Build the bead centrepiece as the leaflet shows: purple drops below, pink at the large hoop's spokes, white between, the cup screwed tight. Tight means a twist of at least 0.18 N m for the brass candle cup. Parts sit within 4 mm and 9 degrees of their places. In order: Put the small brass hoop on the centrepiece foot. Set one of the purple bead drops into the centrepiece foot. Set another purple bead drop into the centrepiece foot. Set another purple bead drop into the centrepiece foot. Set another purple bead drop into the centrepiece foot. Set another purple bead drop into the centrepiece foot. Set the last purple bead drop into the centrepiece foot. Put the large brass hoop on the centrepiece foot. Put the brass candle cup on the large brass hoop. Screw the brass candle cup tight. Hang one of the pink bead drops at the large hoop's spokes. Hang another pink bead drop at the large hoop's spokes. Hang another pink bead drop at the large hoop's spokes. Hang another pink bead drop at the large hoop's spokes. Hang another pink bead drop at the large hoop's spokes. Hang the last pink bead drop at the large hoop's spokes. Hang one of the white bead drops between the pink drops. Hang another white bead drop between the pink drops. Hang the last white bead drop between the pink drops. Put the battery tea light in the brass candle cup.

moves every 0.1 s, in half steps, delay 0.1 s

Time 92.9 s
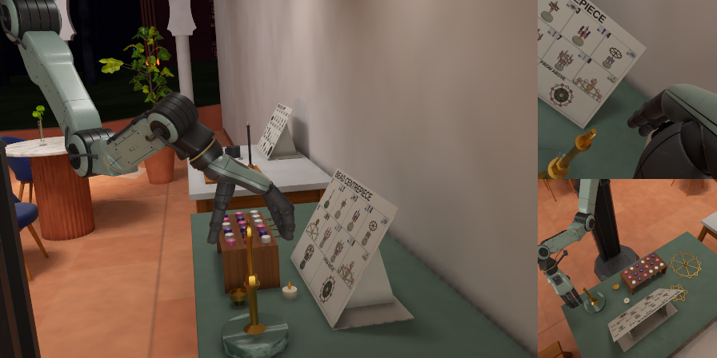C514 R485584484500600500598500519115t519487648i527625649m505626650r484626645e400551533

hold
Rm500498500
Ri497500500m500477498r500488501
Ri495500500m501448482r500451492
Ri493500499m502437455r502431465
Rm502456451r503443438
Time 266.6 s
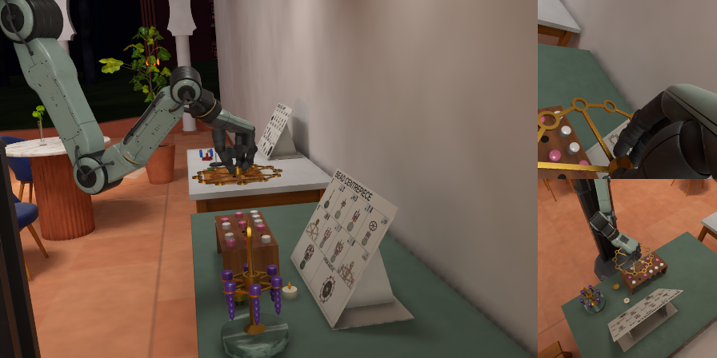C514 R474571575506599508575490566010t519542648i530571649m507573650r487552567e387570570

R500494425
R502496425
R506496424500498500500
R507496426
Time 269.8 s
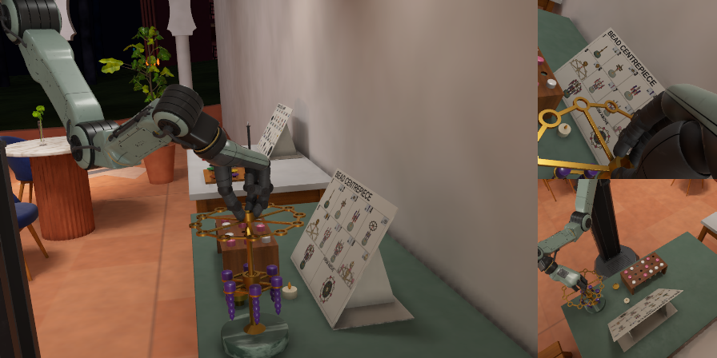C514 R483577497508599509575489565011t520542648i530571649m508573650r487552567e403546529

R496512501
R498510502
R500506502
R500502502
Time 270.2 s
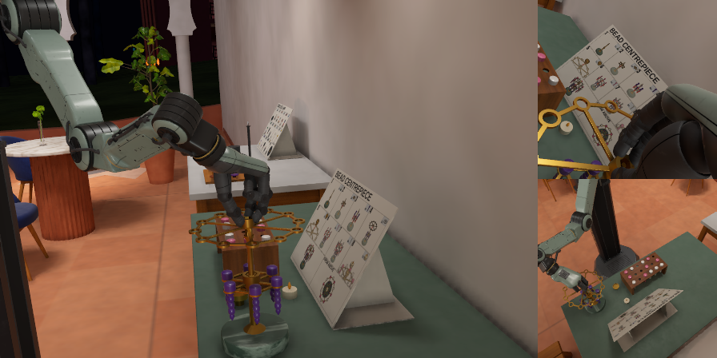C514 R483580497508599509575488565011t520542648i530572649m508573650r487552567e402547529

hold
hold
R498498500
R498500500
R500502500502498502500
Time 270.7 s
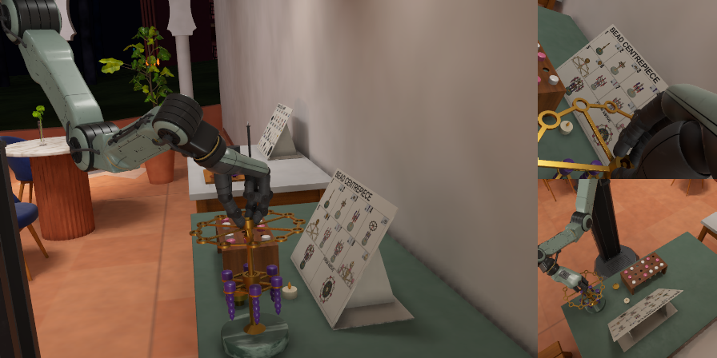C514 R483581497508599509575488565011t520542648i530572649m508573650r487552567e402547530

R500504498
R500504498
R500504500500498500500
hold
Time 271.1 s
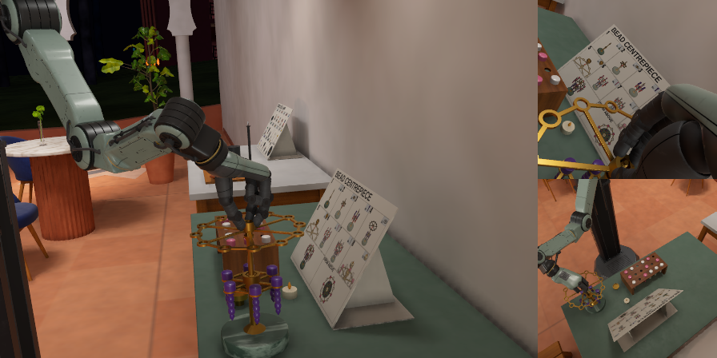C514 R483582497507599510574488566011t520542648i530572649m508573650r487552567e403546529

R500498500500498502500
hold
R500498500500500500500
hold
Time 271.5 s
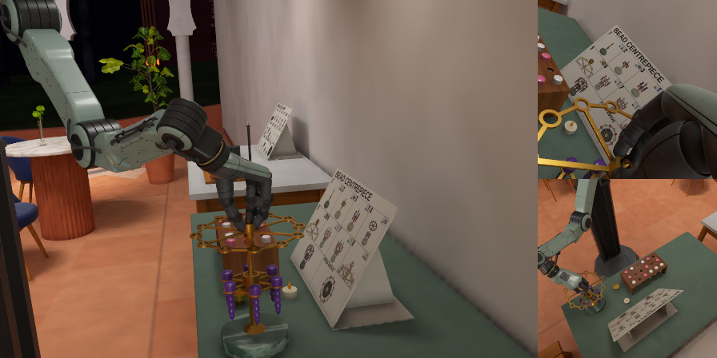C514 R483583497506599510573489567011t520542648i530572649m508573650r487552567e403545528

hold
hold
R500498502
R500502500
R500504500
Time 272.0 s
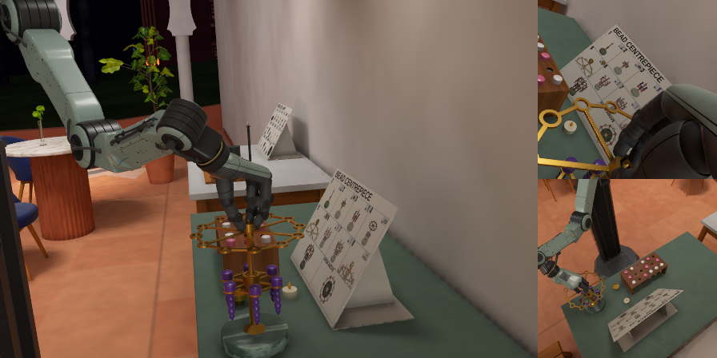C514 R483583497506599510574489567011t520542648i530572649m508573650r487552567e403545529

R500502500
R500502502
R498502502
hold
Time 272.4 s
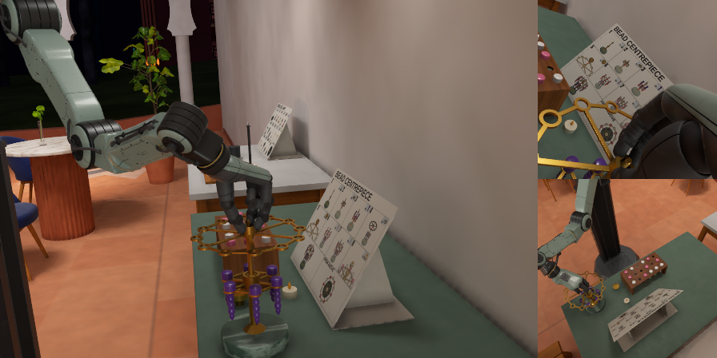C514 R483584497506599510574489567011t520542648i530572649m508573650r487552567e403545529

R500498500t500512496i499496499m500489495
R500498500
hold
hold
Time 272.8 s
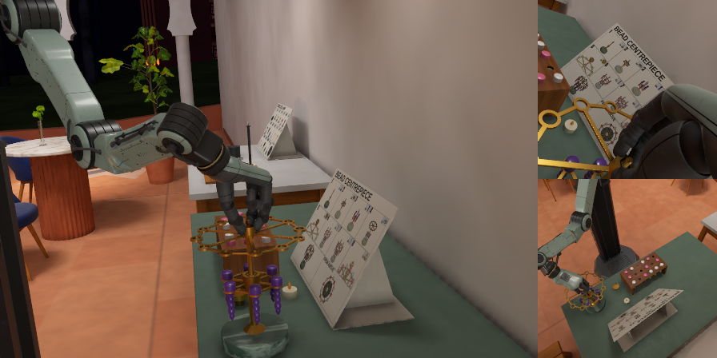C514 R483584497506599510574489567011t520542648i530572649m508573650r487552567e403546529

hold
R498500500
R498502500
hold
R498504500
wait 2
Rt501522492i499491497m499485492r500499501
Rm499486493
R500502502t500507498i499497499m500495498r500500501
Rt500499500i499501500m501500500r500501499
Rt500499500i500502500m500501500
Rt500499500i500502500m500501500
Rt500499500m500501500
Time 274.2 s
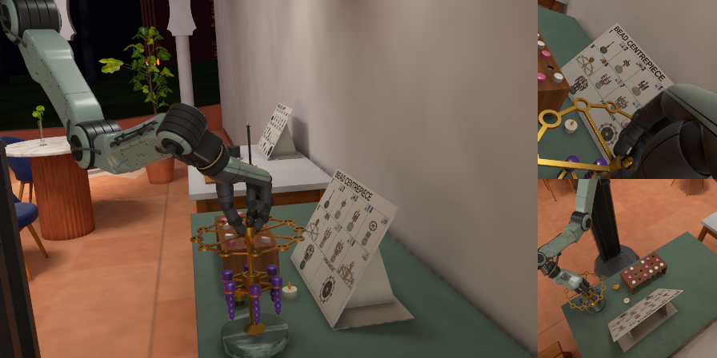C514 R483585498506599510574489567014t520541648i531573649m508575650r487552567e403546529

Rt500497500i500503500m500503500
Rt500492500i500508500m500507500r500498504
Rt500486501i500510501m500510500r500498506
Rt500484501i500509501r500499506
Rt500485500r500499507
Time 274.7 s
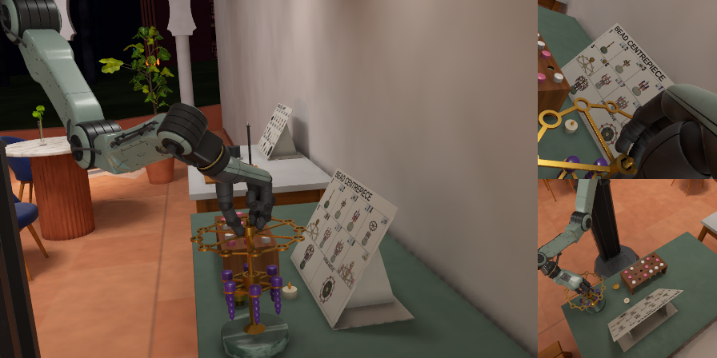C514 R483585498506599510574489567028t520534648i531581650m508582650r487550570e403546529

Rt500490500i500502500r500499506
Rr500498505
hold
Rt500499501
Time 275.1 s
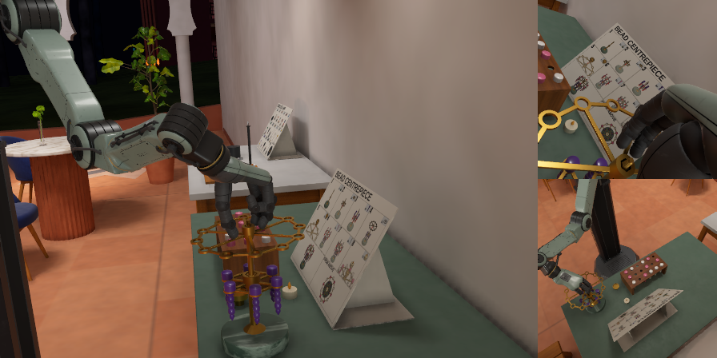C514 R483585498506599510574489567045t520521648i531586650m508586650r487549578e403546529

Rt500500501
Rt500502501
R500500500t500501500
R500494500t500503500i500501500m500501500
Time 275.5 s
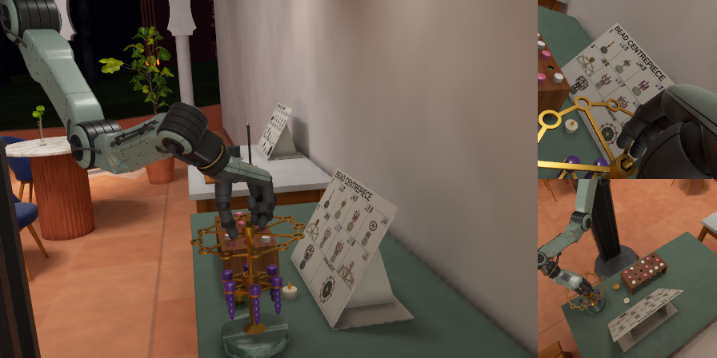C514 R483585498506599510574489567045t520521649i531586650m508586650r487548579e403546529

R500482500498500500500t500502500i500503500m500503500
R500464500494500501500t500500499i500504500m500504500
R501452506492502501500t499500500i500502500m500502500
R494456523494510501500t500497500i500504500m500504500
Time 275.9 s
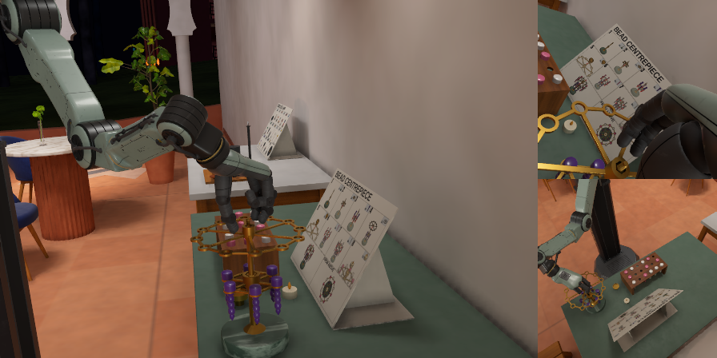C514 R483580497505600508574491567046t520523649i531588650m508589650r487548579e403545529

R485470545496518503500t500499500i500501500m500501500
R480486564499524504500t500496500i500504500m500504500
R477496574498526502500t500499500i500501500m500501500
R474504581500524502500t500496500i500504500m500504500
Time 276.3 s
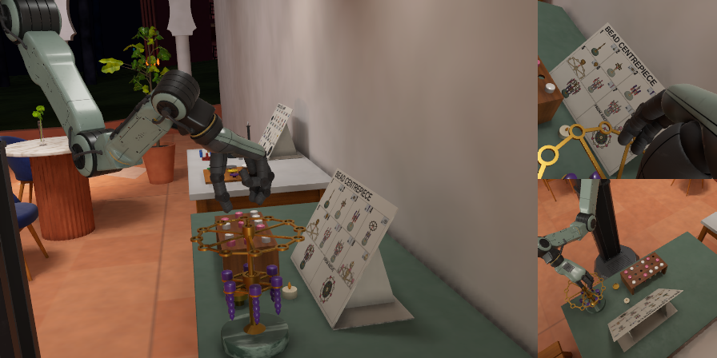C514 R481573506505600503582494557051t519521649i531591650m508592650r487548579e400553537

R473508583500522502500t500499500i500501500m500501500
R472508581500518502500t500496500i500504500m500504500
R472506581500516502500t500499500i500501500m500501500
R474510577501518504500t500496500i500504500m500504500
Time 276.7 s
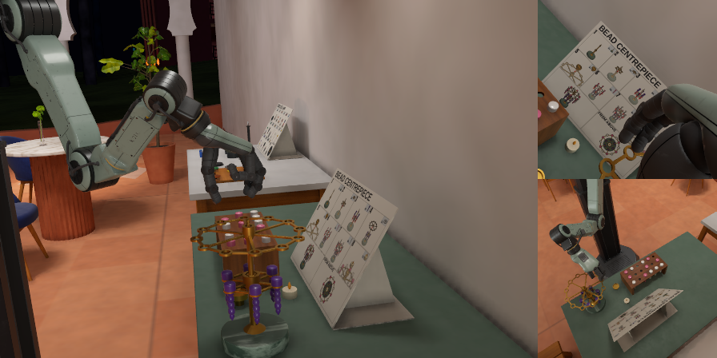C514 R475574524504600501590496543057t519518649i531595650m508595650r487548579e391564551

R475518571501520504500
R479532560500524502500t500497500
R485546545502526500500
R488564528502524500500
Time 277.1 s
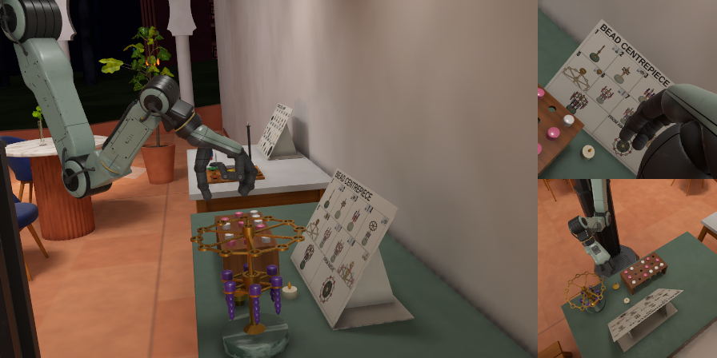C514 R469579540502600501596497527064t519515649i531598650m508599650r487548579e381571564

R491578518500522500500
R495584509500518500500
R500582502500514500500
R506582499500510498500
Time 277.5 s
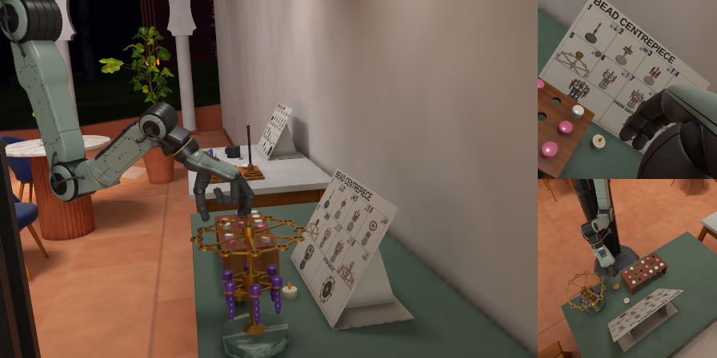C514 R468595544502600501599498510065t519514649i531598650m508599650r487548579e369575574

R510582498500508498500
R514580496498506498500
R515582496498504498500
R515584494
